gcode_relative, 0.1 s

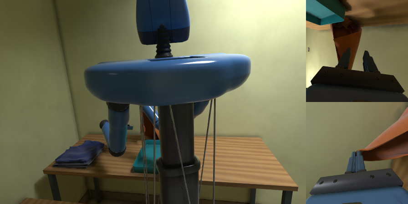R 670 22 382, 91 -26 -31, -29 10 -95, 3. L 646 165 176, 47 -80 -37, 86 51 0, 40. Base. Camera -799 199 746, 95 -16 -25, -18 -98 -7

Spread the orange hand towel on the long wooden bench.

T1 G91 G1 X0.0 Y0.0 Z0.0 A0.0 B0.0 C0.0 S0.0
